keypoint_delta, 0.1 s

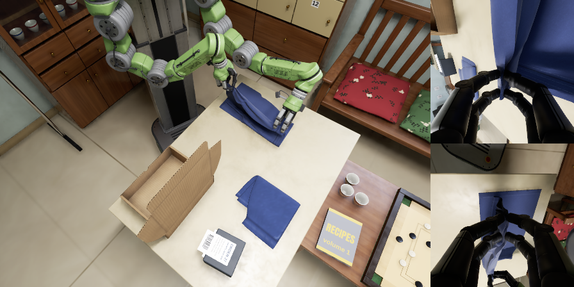R 42 850 822, 24 96 10, 56 -23 79, 1, tips 18 -3 146, 18 15 146, -18 10 146, -18 -7 146. L 266 911 621, -40 75 -52, 46 66 59, 0, tips 18 6 146, 18 -10 146, -18 -8 147, -18 9 146. Base. Camera 995, -2 86 51, 100 2 0

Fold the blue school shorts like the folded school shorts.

R488490487500500492495503485t501526483i500462476m500461474r500537474 L489496489510507506506502500t500473483i500538474m500538473r500463475 B500500500
